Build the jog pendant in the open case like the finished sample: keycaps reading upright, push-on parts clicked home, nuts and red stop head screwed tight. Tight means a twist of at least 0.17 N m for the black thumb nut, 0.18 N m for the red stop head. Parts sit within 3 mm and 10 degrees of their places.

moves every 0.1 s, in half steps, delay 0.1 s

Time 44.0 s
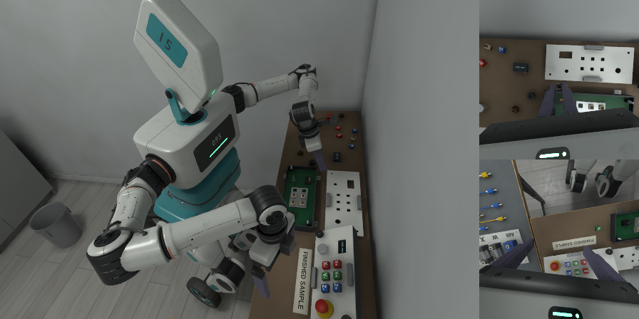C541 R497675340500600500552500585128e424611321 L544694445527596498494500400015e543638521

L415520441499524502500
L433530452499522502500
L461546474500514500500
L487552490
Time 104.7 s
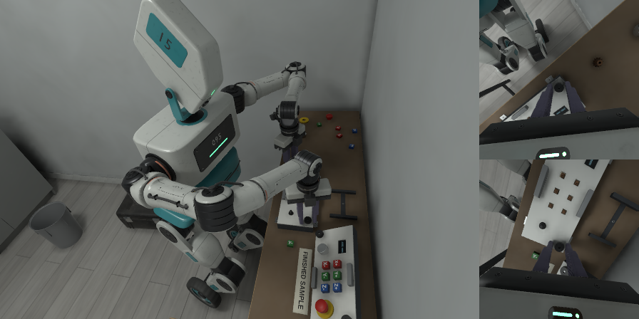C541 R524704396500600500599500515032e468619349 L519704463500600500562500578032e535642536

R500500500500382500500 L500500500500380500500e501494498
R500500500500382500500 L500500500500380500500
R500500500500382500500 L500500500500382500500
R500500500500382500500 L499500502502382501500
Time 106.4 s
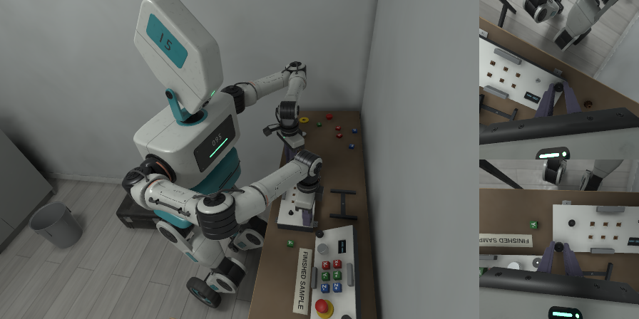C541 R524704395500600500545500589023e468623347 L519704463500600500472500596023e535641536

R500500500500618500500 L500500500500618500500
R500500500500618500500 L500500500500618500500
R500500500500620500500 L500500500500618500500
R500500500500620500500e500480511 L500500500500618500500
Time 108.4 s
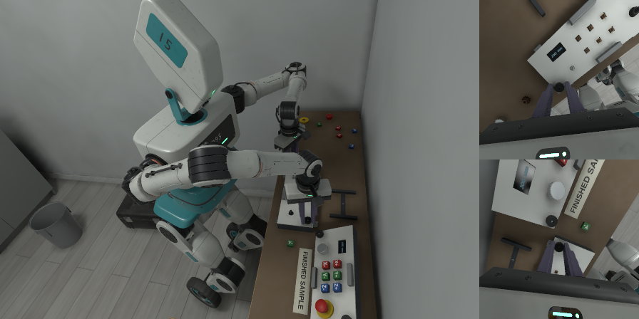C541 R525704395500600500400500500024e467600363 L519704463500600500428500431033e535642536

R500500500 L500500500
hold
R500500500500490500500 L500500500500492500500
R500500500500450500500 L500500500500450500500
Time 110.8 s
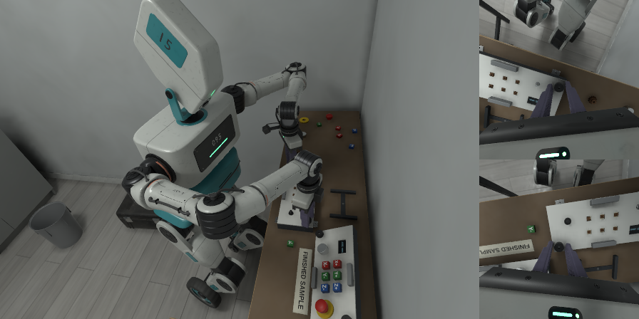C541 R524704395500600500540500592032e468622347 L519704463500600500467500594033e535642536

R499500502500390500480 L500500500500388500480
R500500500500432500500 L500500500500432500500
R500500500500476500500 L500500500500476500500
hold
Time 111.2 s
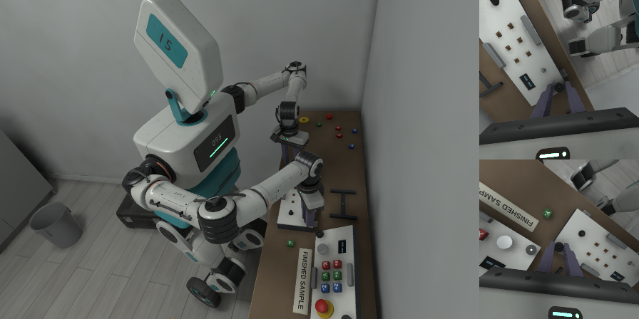C541 R524704395500600500478500597023e468626347 L519704463500600500417500555033e535641536

hold
hold
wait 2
R500500500500550500500e502488505 L500500500500550500500
R500500500500600500500 L500500500500600500500
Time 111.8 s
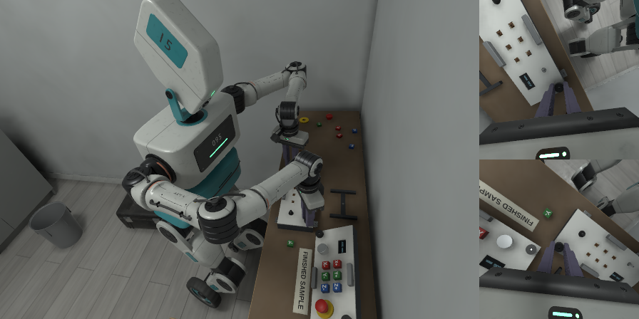C541 R524704395500600500477500597022e468626347 L519704463500600500416500555022e535641536

R500500500500616500500 L500500500500618500500
R500500500500618500500 L500500500500618500500
R500500500500618500500 L500500500500618500500
R500500500499618502500e501480509 L500500500500618500500
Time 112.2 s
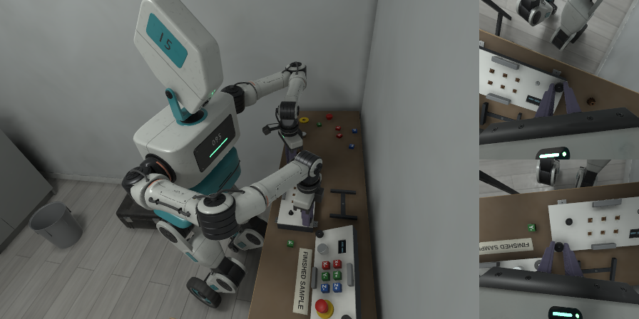C541 R524704395500600500555500583022e468623347 L519704463500600500483500598022e535642536

R500500500499618502500 L500500500500620500500
R500500500497618501500 L500500500500620500500e500498500
R500500500497620501500 L500500500500618500500
R498500499500620500500 L500500500500618500500
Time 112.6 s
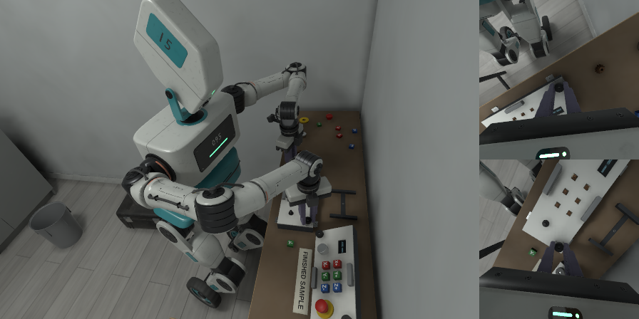C541 R525704396500600500600500509022e468619349 L519704463500600500567500575022e535642536

R498500499500618500500 L500500500500618500500
R498500499500618500500e499476513 L500500500500618500500e500494500
R498500499499618502500 L500500500500620500500
R498500499499618502500 L500500500500620500500
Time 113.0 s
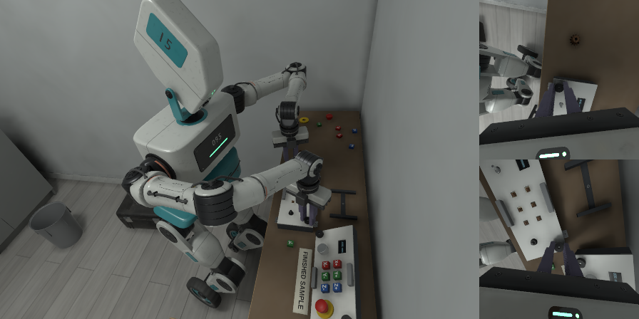C541 R525704395500600500569500427022e468614351 L519704463500600500600500495022e535642536

R498500499499618502500 L500500500500618500500
R498500499499618502500e499472519 L500500500500618500500
R497500501500620500500 L500500500500618500500
R497500501500620500500 L500500500500618500500e500498500
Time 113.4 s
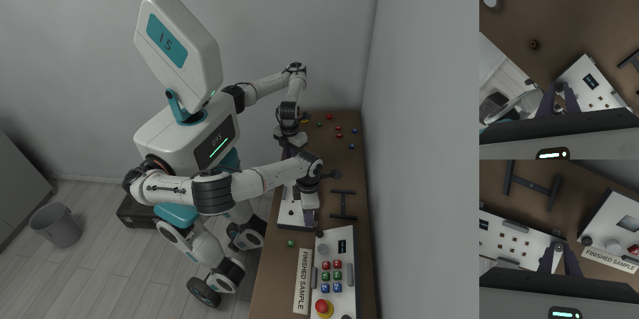C541 R525704395500600500486500401022e468609354 L519704463500600500558500418022e535642536

R497500501499618502500 L500500500500618500500
R497500501499618502500 L500500500500620500500
R497500501499618502500 L500500500500620500500
R499500502500610500510 L500500500500610500510e501494498
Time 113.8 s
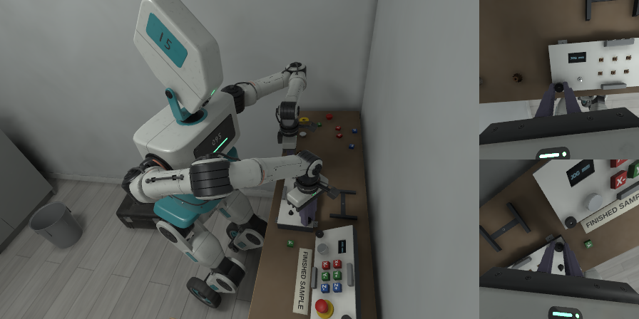C541 R525705395500600500414500450022e468604359 L519704463500600500472500404022e535642536

R499500502500568500500 L500500500500568500500
R499500502499524502500 L500500500500524500500
hold
hold
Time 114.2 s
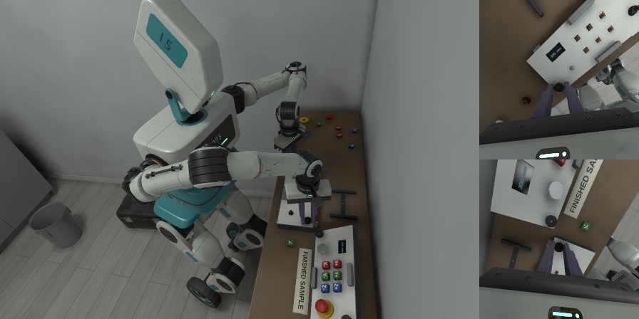C541 R525705395500600500400500501022e468600363 L519704463500600500427500432032e535641536

hold
R501500498500490500500 L500500500500492500500
R501500498500450500500 L500500500500450500500
R500500500500406500500 L500500500500406500500
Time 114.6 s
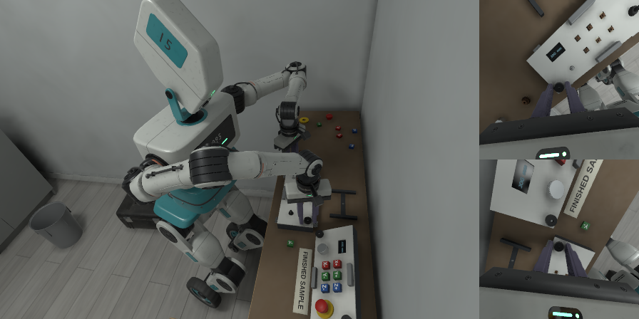C541 R524705396500600500400500498032e468601363 L519704463500600500429500430032e535641536

R500500500502386501500 L500500500500386500500
R500500500502382501500e499524476 L500500500500382500500
R500500500501382498500 L500500500500380500500
R500498500501380498500 L500500500500380500500e501492498
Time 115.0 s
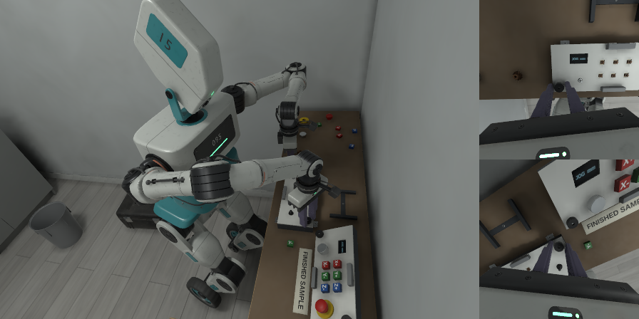C541 R524705395499600500431500427032e468606357 L519704463500600500500500400032e535642536

R500500500500380500500 L500500500500382500500
R500500500500382500500 L500500500500382500500
R500500500500382500500 L500500500500382500500
R500500500500382500500e501520487 L500500500500382500500
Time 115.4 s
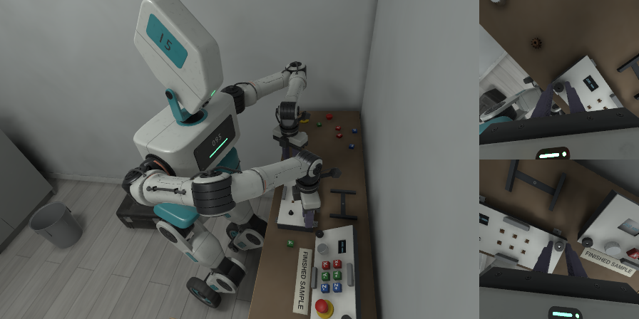C541 R524704395500600500515500401032e468612353 L519704463500600500578500438032e535641536

R500502500500382500500 L500500500500382500500
R500502500500382500500 L500500500500382500500
R500500500500382500500 L500500500500382500500
R500500500500382500500e500516494 L500500500500380500500e497496503
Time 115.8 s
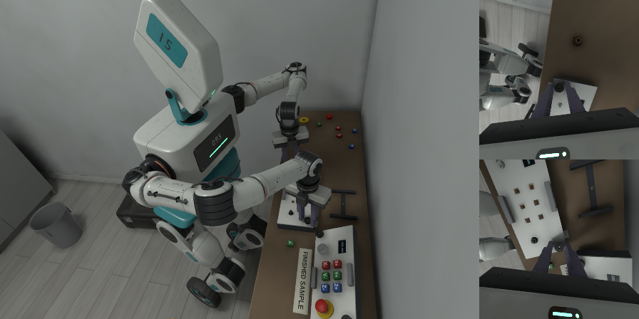C541 R524705395500600500586500450032e468616350 L519704463500600500597500522032e535642536

R500500500500382500500 L500500500500380500500
R500500500502382501500 L500500500501382498500
R500500500499382502500 L500500500501382498500
R500500500500382500500e500512496 L500500500500382500500
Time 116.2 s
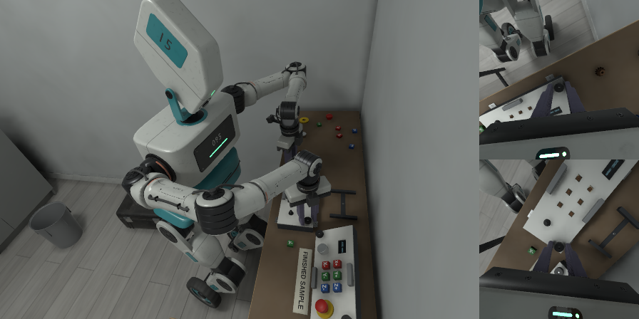C541 R524704395500600500593500536032e468621348 L519704463500600500543500590032e535642536

R499500502500382500500 L500500500500382500500
R500500500500382500500 L500500500500382500500e500494500
R500500500500380500500 L500500500500382500500
R500500500500390500481 L500500500500390500481
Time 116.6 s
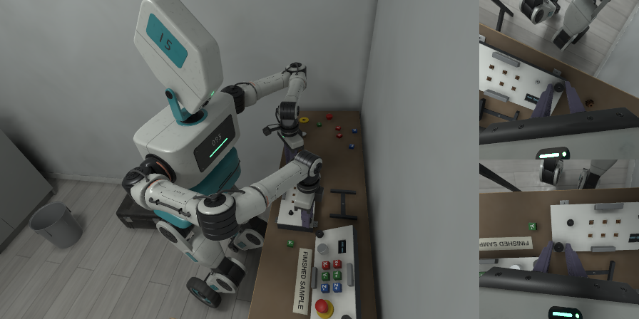C541 R524704395500600500530500595032e468624347 L519704463500600500456500590032e535642536

R500502500500432500500 L500500500500432500500
R500500500500476500500 L500500500500476500500
L500500500
R500500500
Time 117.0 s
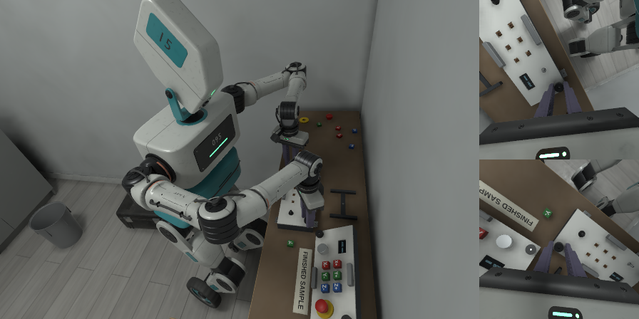C541 R524704395500600500477500597024e468626347 L519704463500600500417500555023e535642536

hold
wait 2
R500500500500550500500 L500500500500550500500
R500500500500600500500e499484504 L500500500500600500500
R500500500500616500500 L500500500500616500500e500498500
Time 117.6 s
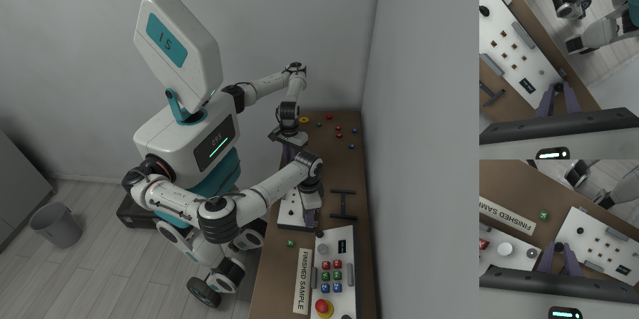C541 R524704395500600500503500600023e468625347 L519704463500600500434500575023e535642536

R500500500500618500500 L500500500500618500500
R500500500500618500500 L500500500500618500500
R500500500500618500500 L500500500500618500500
R500500500500620500500 L500500500500618500500e501492498
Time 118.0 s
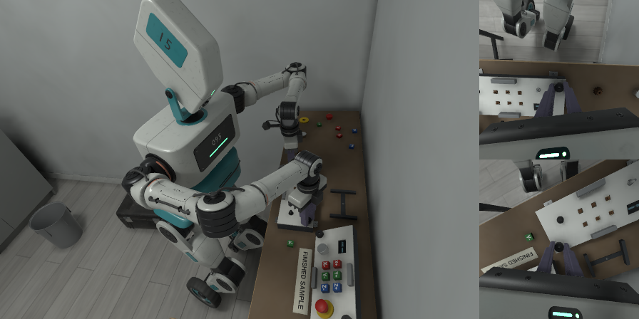C541 R525705395500600500580500561023e468622348 L519704463500600500516500599023e535642536

R500500500500620500500e501480509 L500500500500620500500
R500500500500618500500 L500500500500620500500
R500500500500618500500 L500500500500618500500
R498500499499618502500 L500500500500618500500
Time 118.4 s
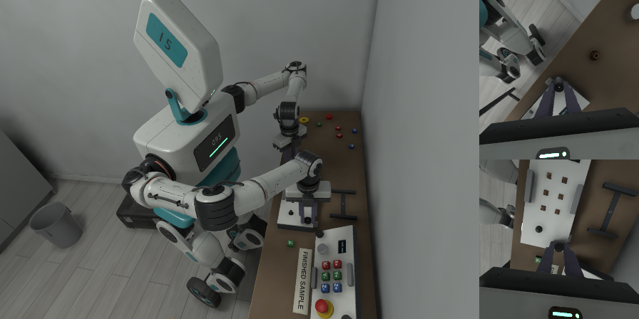C541 R525705395500600500597500475023e468618349 L519704463500600500588500548023e535641536

R498500499499618502500e499476513 L500500500500618500500
R498500499500618500500 L500500500500618500500
R498500499500618500500 L502500501500618500500
R498500499499620502500 L502500501500620500500
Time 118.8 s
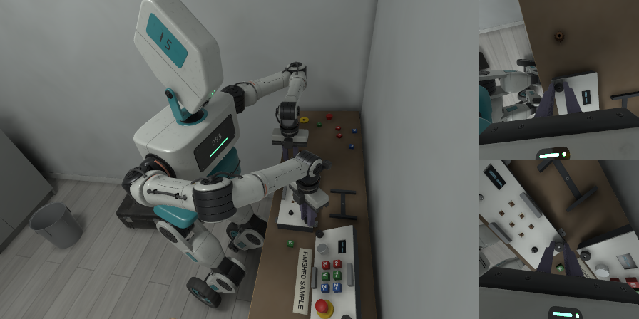C541 R525705395500600500541500409023e468614351 L519704463500600500592500462023e535642536

R498500499499620502500e498474516 L502500501500620500500
R497500501500618500500 L502500501500618500500e499496502
R497500501500618500500 L502500501500618500500
R497500501499618502500 L502500501500618500500
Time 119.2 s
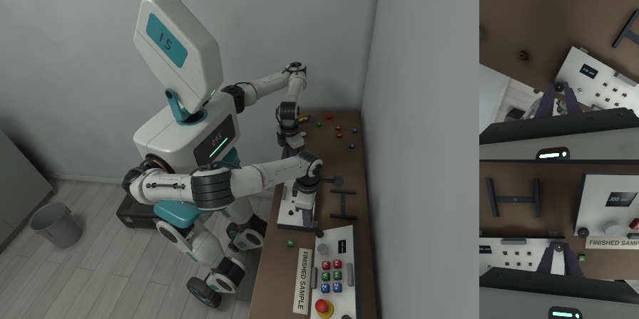C541 R525705395500600500454500411023e468608355 L519705463500600500527500404023e535642536

R497500501501618503500 L502500501500618500500
R497500501500618500500 L502500501500618500500e500498500
R499500502500610500510 L502500501500610500510
R499500502500568500509 L502500501500568500509
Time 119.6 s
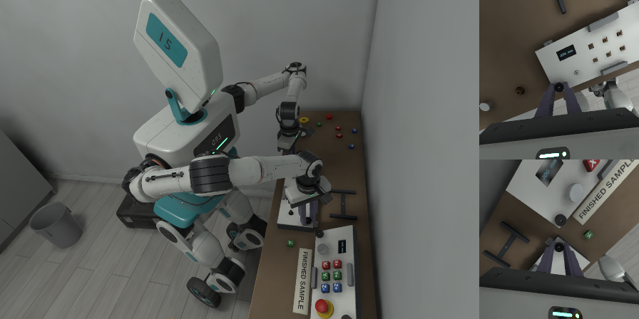C541 R525705395500600500402500480023e468603359 L519705463500600500443500418023e535642536

R499500502500524500500 L500500500500524500500
hold
hold
hold
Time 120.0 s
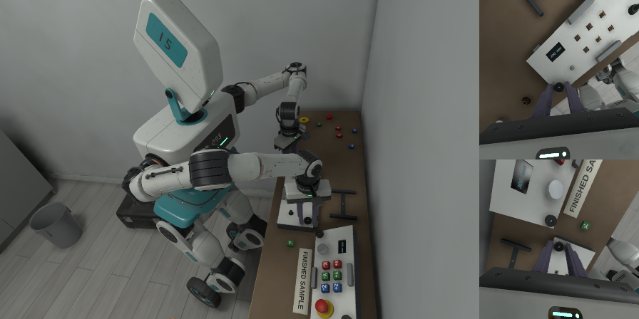C541 R524705396500600500400500500032e468601362 L519705463500600500427500431032e535642536

R500500500500492500500 L500500500498492499500
R500500500500450500500 L500500500500450500500
R500500500500406500500e500520483 L500500500500406500500
R501500498500386500500 L501500498500386500500e501492496
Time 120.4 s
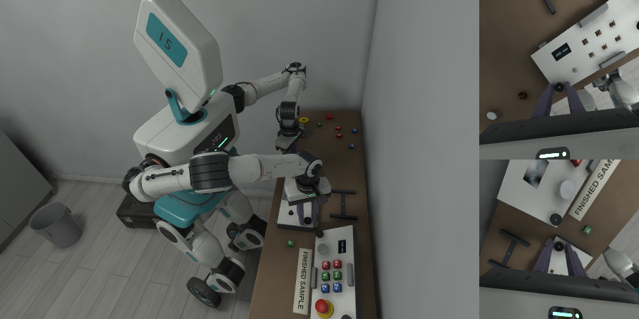C541 R524705396500600500403500474032e468602360 L519705463500600500447500415032e535642536

R501500498500382500500 L500500500500382500500
R500500500500382500500 L500500500500382500500
R500500500500382500500 L500500500500382500500
R500500500500382500500 L500500500500380500500
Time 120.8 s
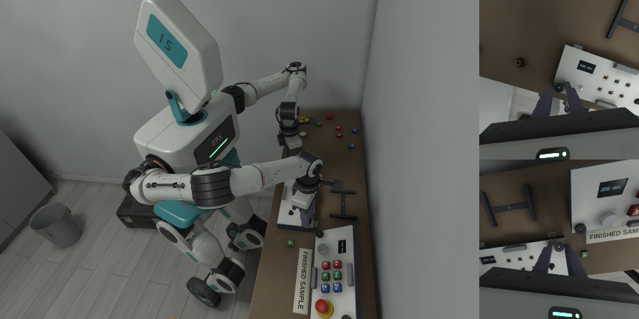C541 R524705395500600500459500409032e468608356 L519705463500600500533500406032e535641536

R500500500500382500500e501520486 L500500500500380500500
R500500500500382500500 L500500500500382500500
R500500500500382500500 L500500500500382500500
R500502500500382500500 L500502500498382499500
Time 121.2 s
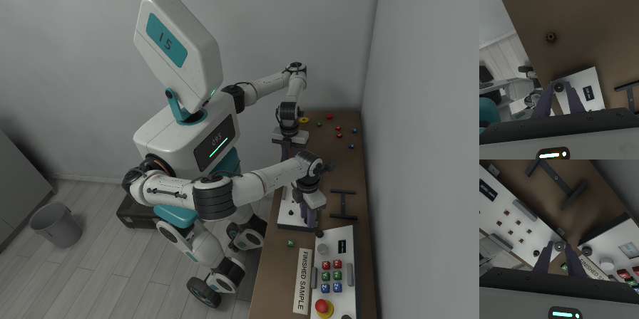C541 R524704395500600500546500411032e468613352 L519705463500600500595500467032e535642536

R500500500502380501500 L500500500498382499500e498494506
R500500500500380500500e500516494 L500500500500382500500
R500500500500382500500 L500500500500382500500
R499500502500382500500 L500500500500382500500
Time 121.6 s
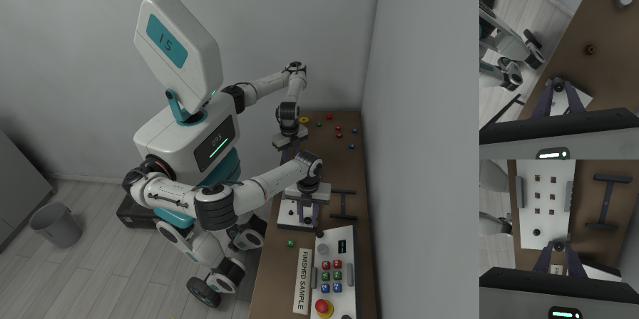C541 R525704395500600500598500481032e468618349 L519705463500600500585500553032e535641536

R500500500500382500500 L500500500500380500500
R500502500500382500500 L500500500500380500500
R500502500500382500500e501514496 L500500500500382500500
R500500500500382500500 L500500500500382500500
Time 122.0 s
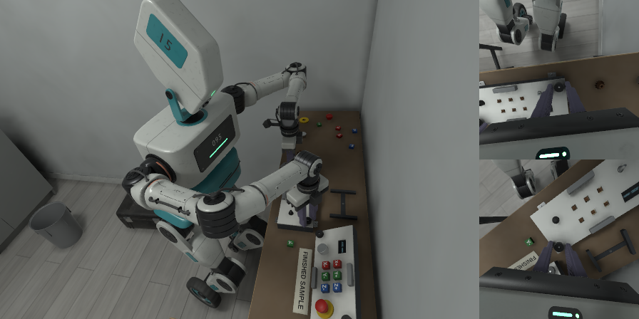C541 R524705396500600500576500565032e468622348 L519705463500600500510500599032e535642536

R500500500500382500500 L500500500500382500500e500494504
R500500500500382500500 L500500500500382500500
R500500500500390500481e504506501 L500500500500390500481
R500500500500432500500 L500500500500432500500
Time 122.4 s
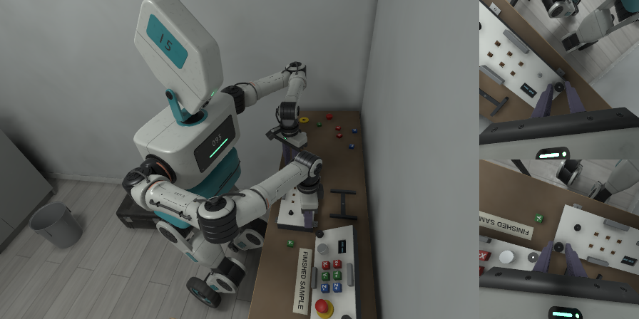C541 R524705395500600500497500600032e468625347 L519705463500600500429500571032e535642536

R500500500500476500500 L500500500500476500500
hold
L500500500
R500500500500500500500
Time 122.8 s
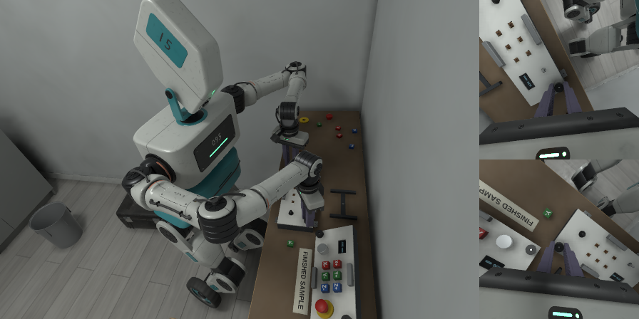C541 R524705395500600500477500597023e468625347 L519705463500600500416500555023e535641536

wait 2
R500500500500550500500 L500500500500550500500
R500500500500600500500 L500500500500600500500
R500500500500616500500 L500500500500616500500
R500500500500618500500 L500500500500618500500
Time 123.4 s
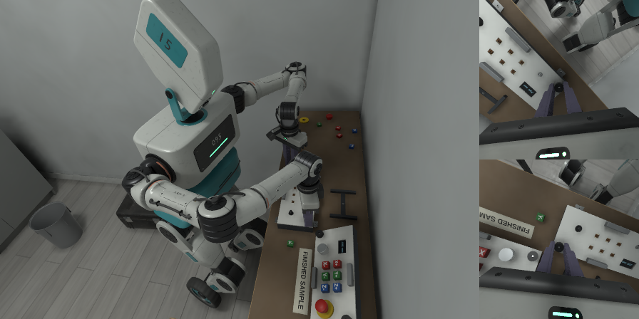C541 R524705395500600500514500599023e468624347 L519705463500600500442500582023e535642536

R500500500500620500500e502484507 L500500500500618500500
R500500500499618502500 L500500500500618500500
R500500500499618502500 L500500500500620500500e500496500
R500500500499618502500 L500500500500620500500
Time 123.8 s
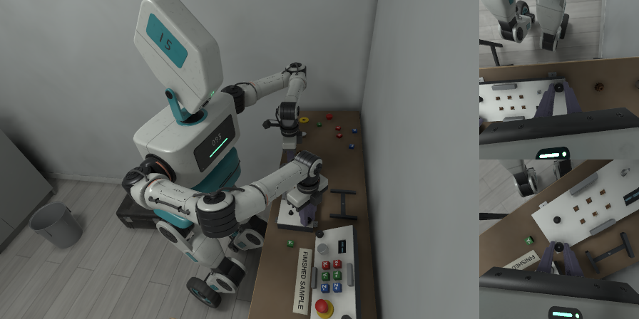C541 R525705395500600500586500551023e468622348 L519705463500600500527500596023e535642536

R500500500499618502500 L500500500500618500500
R498500499499620502500e500478511 L500500500500618500500
R498500499499620502500 L500500500500618500500
R498500499499618502500 L500500500500618500500e501494498
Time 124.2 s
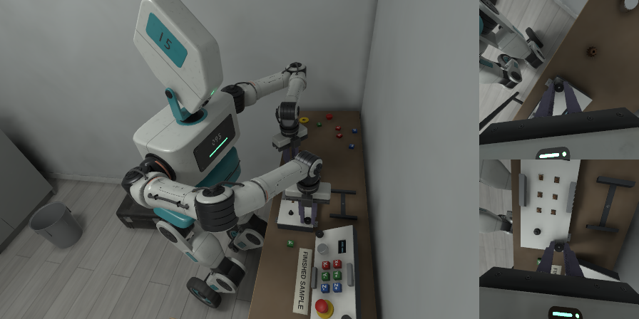C541 R525705396500600500593500464023e468618350 L519705463500600500592500538023e535642536

R498500499499618502500 L500500500500618500500
R498500499499618502500 L502500501500620500500
R498500499500618500500e501474515 L502500501500620500500
R498500499500618500500 L502500501500618500500
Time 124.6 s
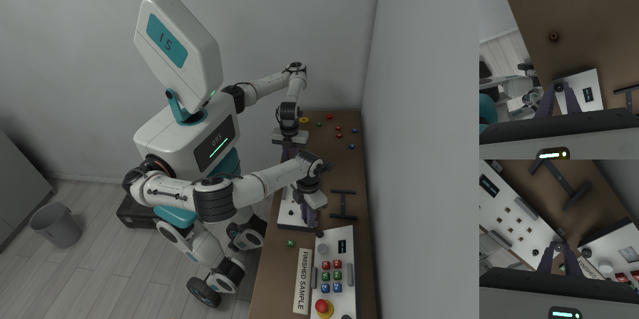C541 R525705395500600500530500405023e468614352 L519705463500600500587500451023e535642536

R497500501500618500500 L500500500500618500500
R497500501499620502500 L502500501500618500500
R497500501500620500500 L502500501500618500500e499496502
R497500501500618500500e499470525 L502500501500618500500
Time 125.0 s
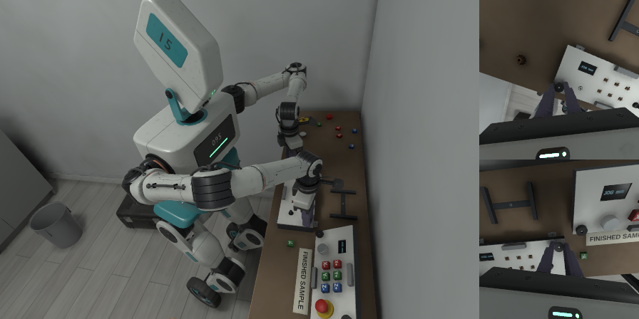C541 R525705395500600500444500417023e468608355 L519705463500600500517500401023e535642536

R497500501502618501500 L500500500500618500500
R499500502502610501510 L500500500500610500510
R499500502500568500509 L500500500500570500509
R499500502500524500500
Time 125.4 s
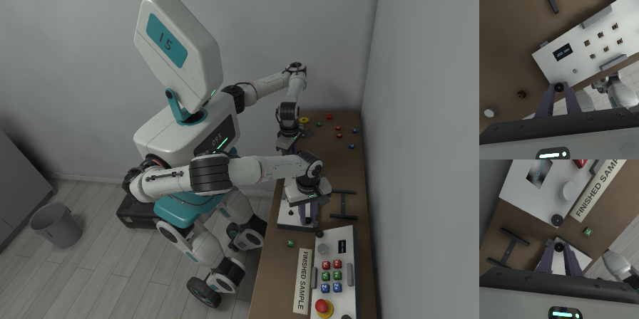C541 R525705395500600500401500490023e468602360 L519705463500600500435500424023e535642536

hold
R501500498500492500500 L500500500500494500500
R500500500500454500500 L500500500500462500500
R500500500500414500500 L500500500500428500500e500496500
